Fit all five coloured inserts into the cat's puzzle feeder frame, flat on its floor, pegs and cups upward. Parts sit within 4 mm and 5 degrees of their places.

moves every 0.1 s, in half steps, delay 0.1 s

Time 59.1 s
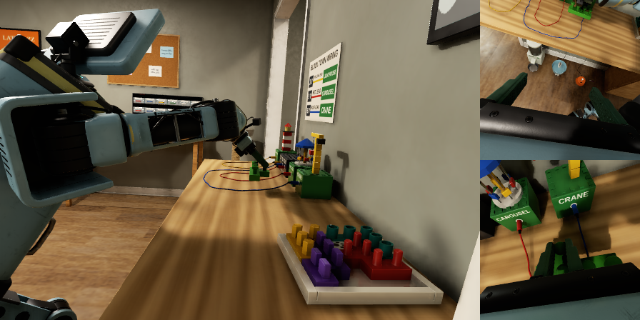C509 R525547512572569497496500400020e485507437 L377504514572569506508500400110e290516545

hold
hold
R505488484500494498500
R507476464500488500500
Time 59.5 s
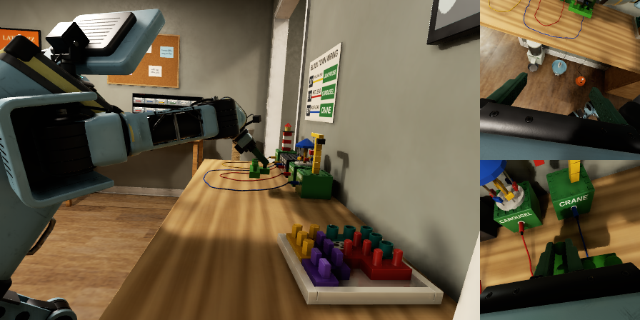C509 R525544512573569498498499400020e486506435 L377505515572569506508500400110e290517545

R514472438500482500500
R517478423500476500500
R521484411500472502500e555482376
R522486407500470502500
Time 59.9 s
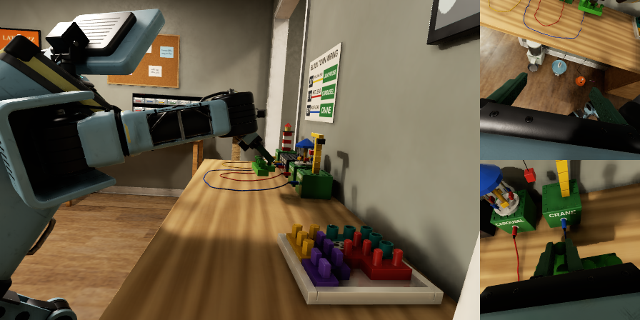C509 R528540498572569509512500401020e494503420 L377504514572569506508500400110e290516545

R520488403500470502500
R520490401500468500500
R520492403500466500500
R518492403500466500500
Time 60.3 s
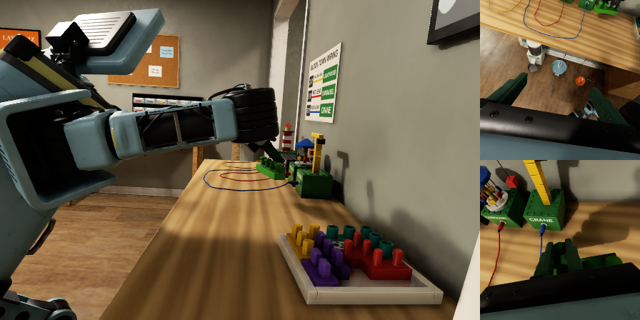C509 R533537475567569528539500408020e503503383 L378504514572569506508500400110e290516545

R518494405498466502500e487518363
R520496407498466502500e475518367
R520496405500464500500
R516494403500464500500
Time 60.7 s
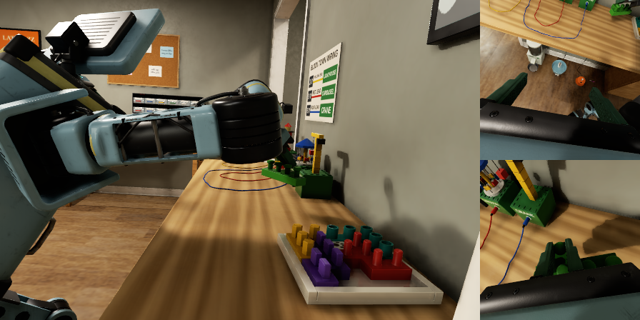C509 R536536457559569542558500419020e501506361 L377505514572569506508500400110e290516545

R516492401500464500500
R516494401500464500500
R516498401500464500500
R516500399500464500500
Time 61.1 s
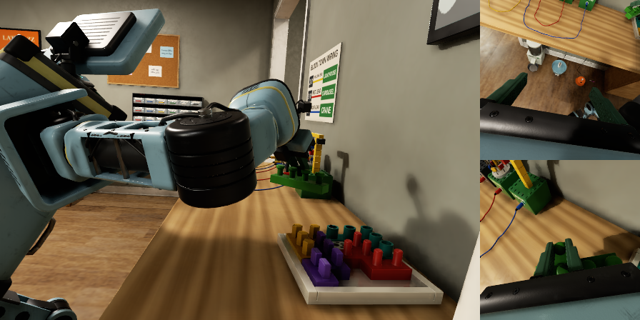C509 R540535433543569558580500440020e487516332 L377504514572569506508500400110e290516545

R516498399500464500500
R516498399498464500500
R516498399498464500500
R516502399498464500500
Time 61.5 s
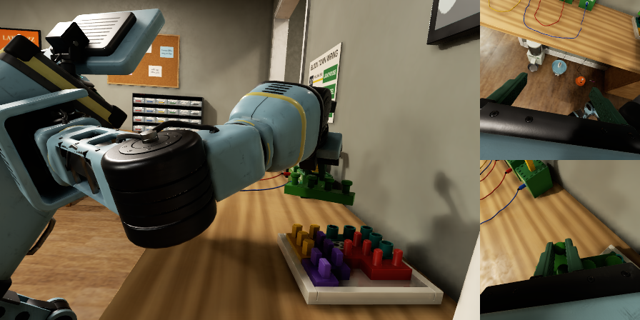C509 R544535411527569567593500463020e477521322 L377504514572569506508500400110e290516545

R516504401500466500500e482514489
R514506400500466500500e490512494
R516506401500466498500
R516510401498468500500
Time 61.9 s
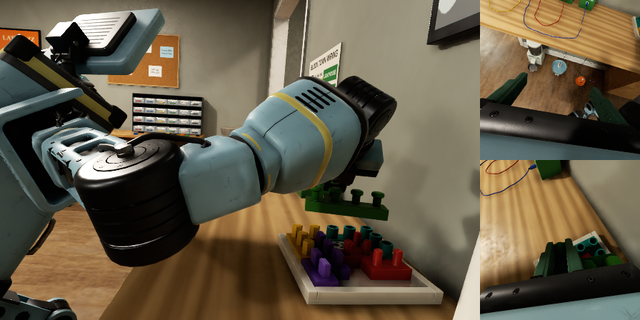C509 R547536389509568572599500487020e475523320 L377504514572569506508500400110e290516545

R516518407498472500500
R515524417498474500500
R510532440498480500500
R503540464498486500500
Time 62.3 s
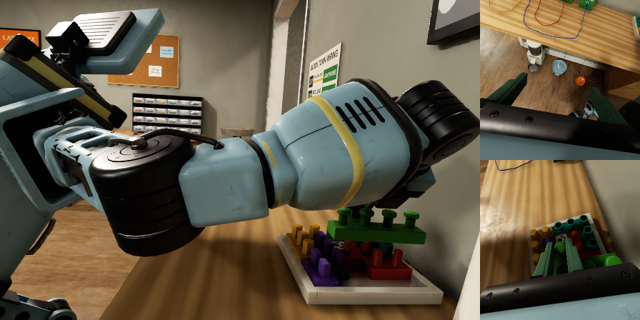C509 R550540371496568573600500506020e478521322 L378504514572569506508500400110e290516545

R501544482
R500542494498498500500
R502536500
R500528502
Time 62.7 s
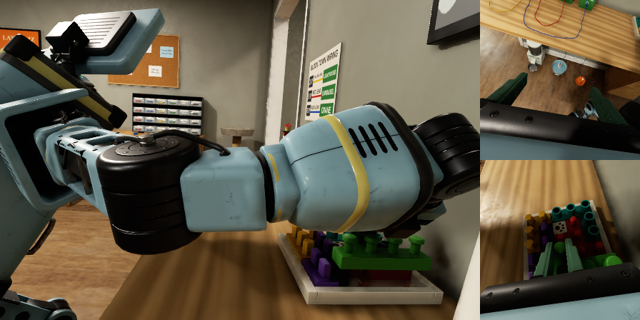C509 R550548369493569572600500509020e478521322 L377504514572569506508500400110e290516545

R500516502
hold
R500500500
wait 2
R502502500500498500500
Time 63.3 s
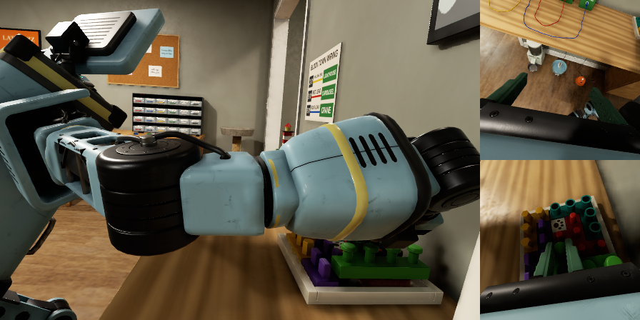C509 R550551369493569572600500509020e477522322 L377504514572569506508500400110e290516545

R502504500
R502512500
R500520500
R500522500
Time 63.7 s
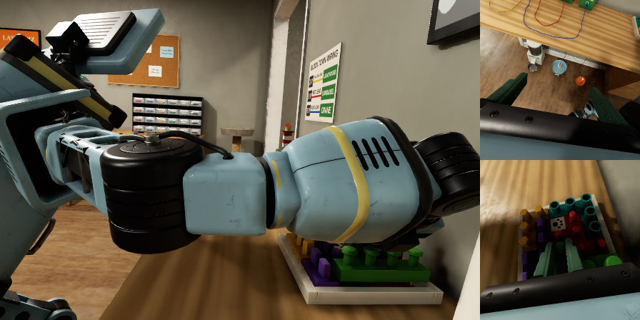C509 R550554369493569572600500510020e478522322 L377504514572569506508500400110e290516545

R500520500
R500520498
R502520498
R504514498
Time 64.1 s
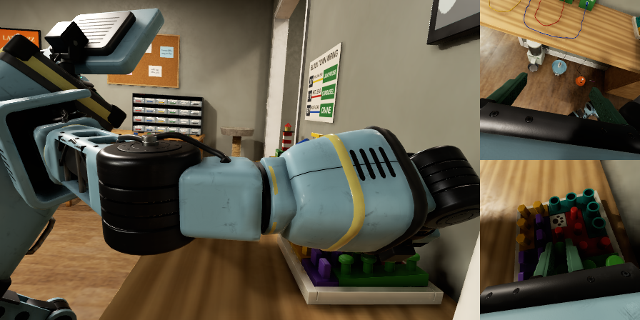C509 R549557369493569572599500511020e477522322 L377504515572569506508500400110e290516545

hold
hold
R504492500
R500476502500500500500
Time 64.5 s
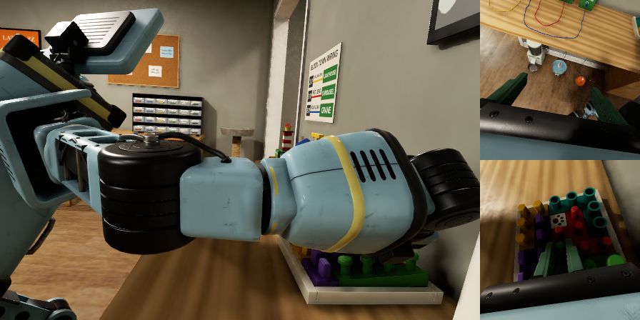C509 R549556369492569572599500510020e477522322 L377505515572569506508500400110e290516545

R500468502
R500470500502500500500
R502482500506500508500
R504494498509500516500
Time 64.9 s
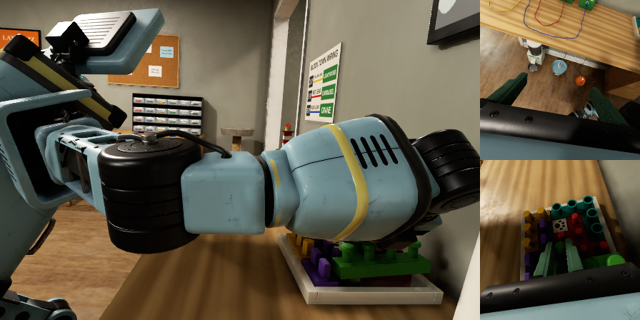C509 R550551369491567574599502511020e478521323 L377504514572569506508500400110e290516545

R504500498508500512500
hold
hold
hold
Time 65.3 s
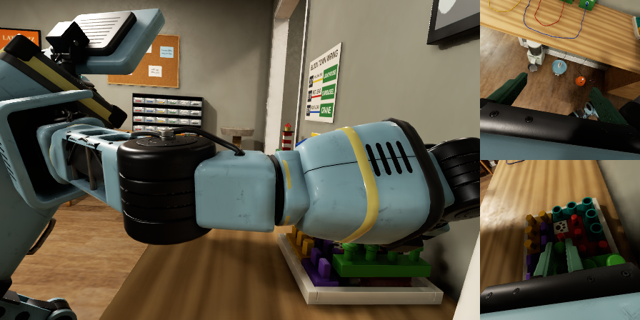C509 R550551369487564576599507511020e480521325 L377504514572569506508500400110e290516545

R498502498
R496508498
R496516498
R498522500
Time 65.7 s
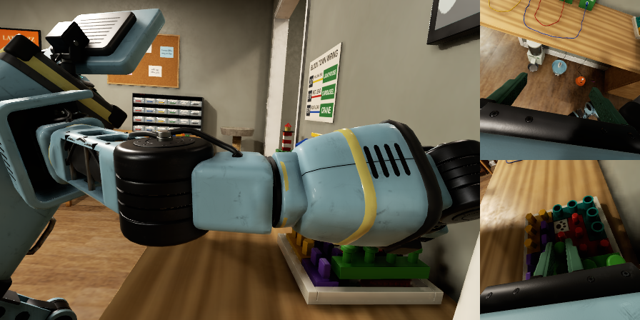C509 R550552369487564576599507511020e480521324 L377504514572569506508500400110e290516545

R500522500
R502520500
R502516498
R500514498
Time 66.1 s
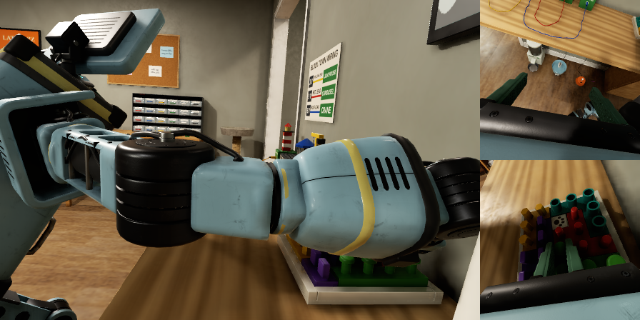C509 R550557369487564576599507511020e480521324 L377504514572569506508500400110e290516545

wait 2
R500504500
hold
R500504500498500500514
R500504500498500500509
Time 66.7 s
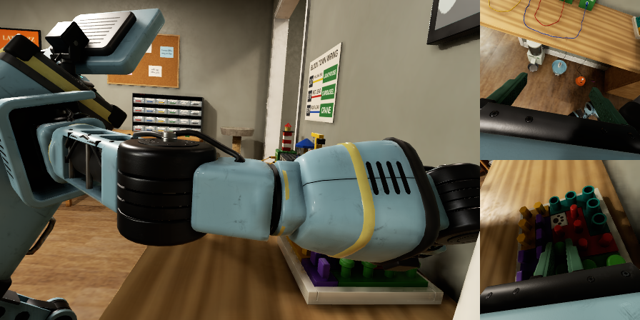C509 R550557369487564576599508511020e480521324 L377504514572569506508500400110e290516545

hold
hold
hold
hold
R500482500
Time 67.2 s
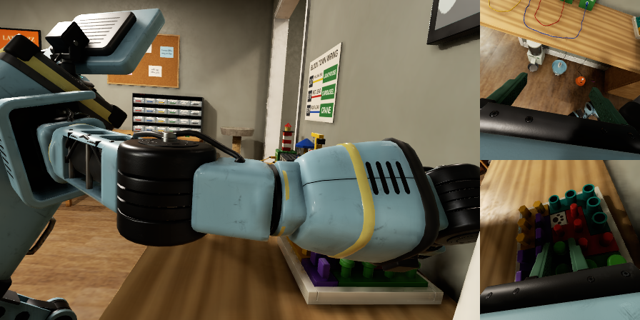C509 R550558369487564575599508511029e480521324 L377504514572569506508500400110e290516545

R500464500
R500448498500506498500
R500440494498514498520
R497426484496522496500e475508479
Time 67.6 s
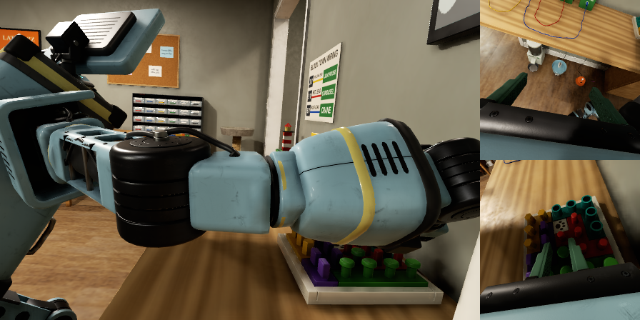C509 R550548368491565576600507506036e478521322 L378504514572569506508500400110e290516545

R491418474494528496534e467514473
R485418463494530496500e465514473
R482428455494532496527
R478446449494528496500
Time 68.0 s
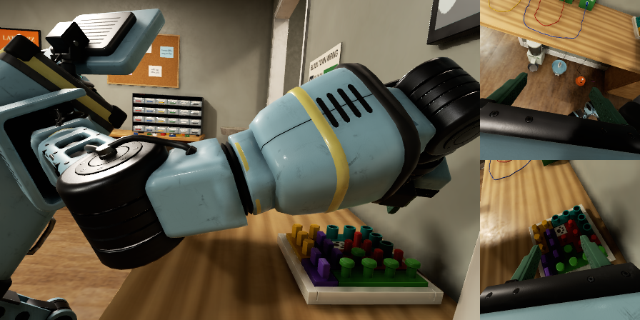C509 R547531361510568572599503483084e471523316 L377504514572569506508500400110e290516545

R474464445494524496526
R476488449496518498500
R482506459496514500500
R491510478498508500500
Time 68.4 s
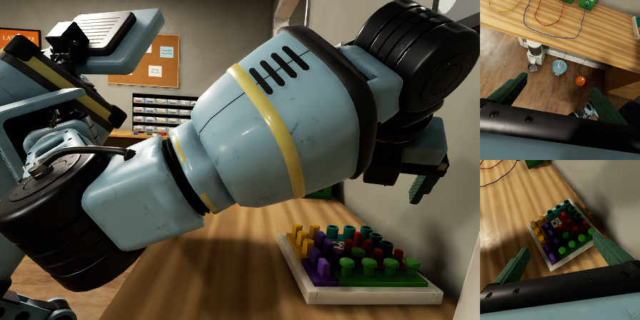C509 R542527350522571567595500468110e463526311 L377504514572569506508500400110e290516545

hold
hold
hold
hold
